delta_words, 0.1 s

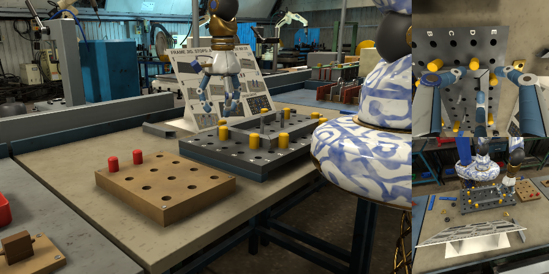R 39 178 836, -1 100 1, -22 -2 97, 59, tips 0 -37 147, 32 19 146, -32 19 147. Base. Camera 298, -1 29 96, 100 2 0

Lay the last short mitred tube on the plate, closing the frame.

R left 9 up 1 away 5 ccw 9 open 1t500500500i500500500m499501500 B500500500
